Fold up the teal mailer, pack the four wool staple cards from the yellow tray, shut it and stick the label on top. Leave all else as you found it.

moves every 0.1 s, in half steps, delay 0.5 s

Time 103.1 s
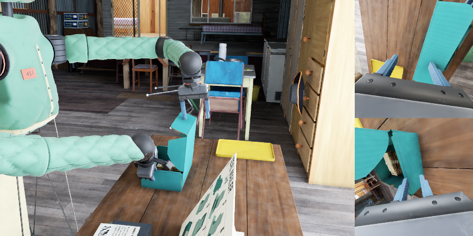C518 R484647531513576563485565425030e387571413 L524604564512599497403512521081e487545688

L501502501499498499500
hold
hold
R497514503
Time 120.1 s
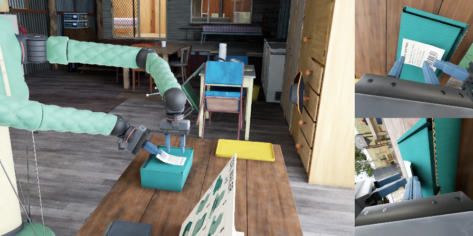C518 R490641560585550481451587511000e355567492 L504638558502600500402502522048e465558677

R497494500500500500514 L497512500
R501488501
R501482501
R491484503
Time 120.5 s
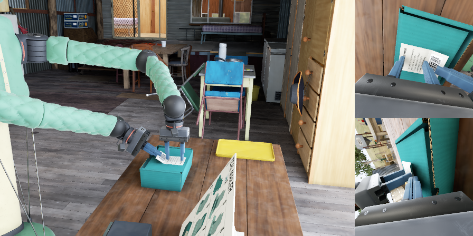C518 R489641560584550481451587511000e355565492 L504644557502600499402503522048e464560676

R476490507500500500504 L497508500
R465490507 L497498500
R459486504e494486489 L496488501
R458476488501500501500e489474480 L480488505
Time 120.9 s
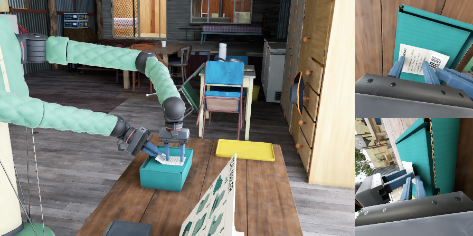C518 R490640560584550481451586511014e356565493 L504645557503600499403503522048e464561676

R458466468501500504503e478470469 L466492508
R453456449500500506500e467462457 L470500507
R450454443501500507500e461458454 L484506501e500508483
R451456444501500507500e461460457 L494510500
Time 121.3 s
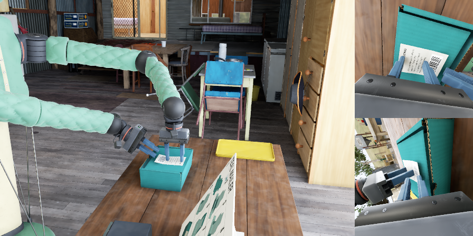C518 R484638561584551481451586511018e354563490 L504644557503600499402503522048e464561676

R457458447501500507500e464462463 L497508500
R465470459503500506500e471474473 L499498501e500512483
R474474467501500504500 L496488501e500500486
R485484484 L482488504
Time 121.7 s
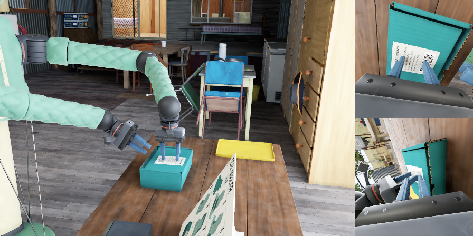C518 R475631552582554481448584511021e346554480 L499645558503600499402503522048e464561678

L467496510
L472500508
L486506503
L493510499
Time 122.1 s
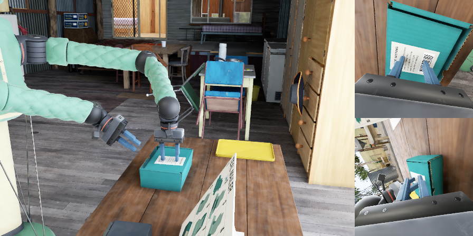C518 R468624544580557482444582512021e339547473 L499644558503600499402503522048e464562678

L497508497
L496510499
R499498499
hold
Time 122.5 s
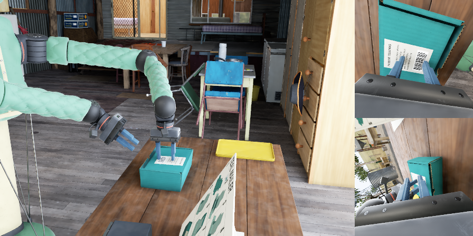C518 R467623543580557482444582512021e337545472 L495645559503600499402503522048e464561681

hold
L497472500
L494434506500500500513
L490406530e500466528
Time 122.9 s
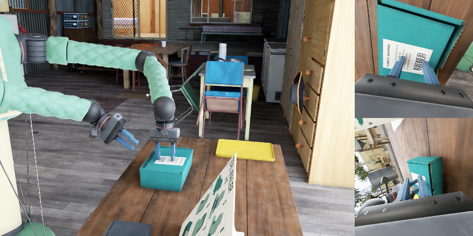C518 R467623543580557482444582512021e337545472 L495645559503600499402503522048e464561680

L482406559500500500526e497462548
L478418578
L476436579500500500506
L481454569
L485464551
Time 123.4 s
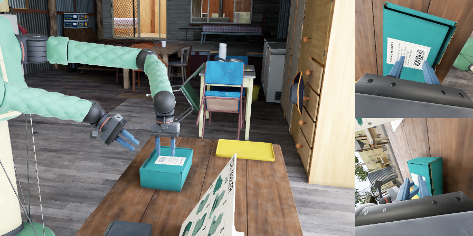C518 R467624542580558482444582512021e337545472 L494635562503600499402503522055e464557685

L491480525
hold
hold
hold
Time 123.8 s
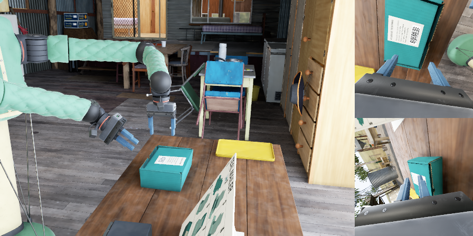C518 R467623543580557482444582512021e337545472 L490621578504600499402504522080e461551701

L496496501
hold
L496496501
L496496501
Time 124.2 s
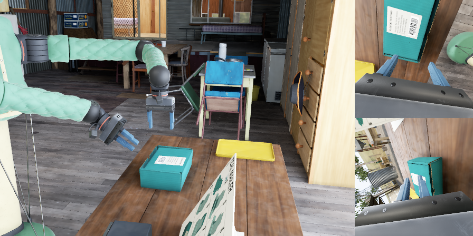C518 R467624542580557482444582512021e337545471 L489619581503600499402503522080e460551705

hold
hold
hold
hold
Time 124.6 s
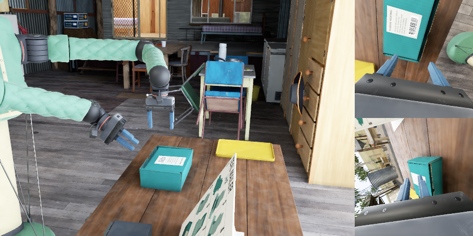C518 R467623543580557482444582512021e337545472 L489619581503600499402503522080e460551705

hold
hold
hold
hold
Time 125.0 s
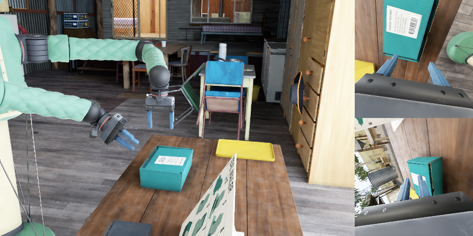C518 R467624542580557482444582512021e337545472 L489619581503600499402503522080e460551705

hold
hold
hold
hold
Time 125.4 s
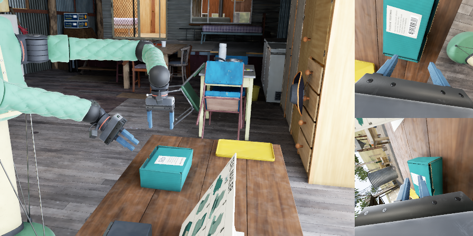C518 R467624542580557482444582512021e337545472 L489619581503600499402503522080e460551705

done
